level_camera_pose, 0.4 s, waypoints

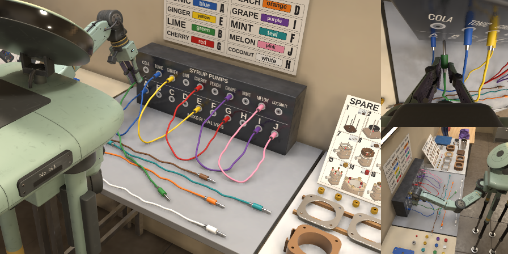R -173 760 1570, 34 94 7, 82 -26 -51, 15. Base. Camera 923, 2 52 85, 100 -4 0
R457690643534594507582474449015 B500500500

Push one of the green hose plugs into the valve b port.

R463702641556583494572448455000 B501500500
